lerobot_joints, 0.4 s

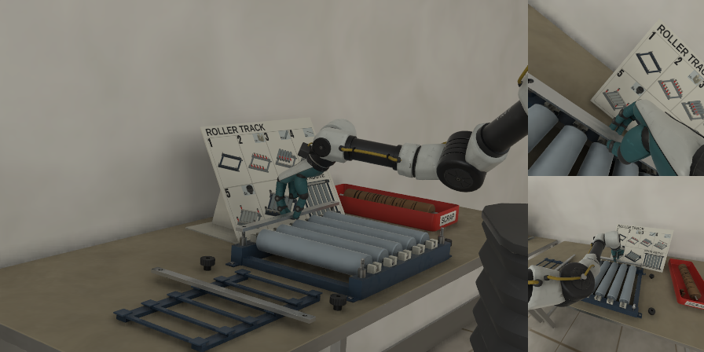R joints 25 45 63 32 -58 15, 495 -637 85, 1 1 -100, 85 -53 0, 14, tips 14 32 124, 23 61 126, 5 61 125, -10 43 56, -22 42 51. Torso joints 428. Base. Camera 378 1199 532, 10 -98 -19, -99 -11 5
{"j1.pos": 25.0, "j2.pos": 45.4, "j3.pos": 62.7, "j4.pos": 32.0, "j5.pos": -58.1, "j6.pos": 15.0, "grip.pos": 14, "thumb_x.pos": 14.0, "thumb_y.pos": 32.2, "thumb_z.pos": 124.1, "index_x.pos": 22.5, "index_y.pos": 60.9, "index_z.pos": 125.7, "middle_x.pos": 4.7, "middle_y.pos": 61.2, "middle_z.pos": 124.7, "ring_x.pos": -10.1, "ring_y.pos": 42.5, "ring_z.pos": 56.0, "little_x.pos": -21.8, "little_y.pos": 41.6, "little_z.pos": 50.6, "t1.pos": 428.0, "forward.pos": 0.0, "left.pos": 0.0, "turn_left.pos": 0.0}

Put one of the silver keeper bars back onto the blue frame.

{"j1.pos": 25.0, "j2.pos": 45.4, "j3.pos": 62.6, "j4.pos": 32.0, "j5.pos": -58.0, "j6.pos": 14.9, "grip.pos": 26, "thumb_x.pos": 13.9, "thumb_y.pos": 24.8, "thumb_z.pos": 124.3, "index_x.pos": 22.7, "index_y.pos": 68.6, "index_z.pos": 125.8, "middle_x.pos": 4.6, "middle_y.pos": 68.9, "middle_z.pos": 125.0, "ring_x.pos": -10.2, "ring_y.pos": 42.2, "ring_z.pos": 56.9, "little_x.pos": -21.0, "little_y.pos": 40.8, "little_z.pos": 51.3, "t1.pos": 428.0, "forward.pos": 0.0, "left.pos": -0.1, "turn_left.pos": 0.0}
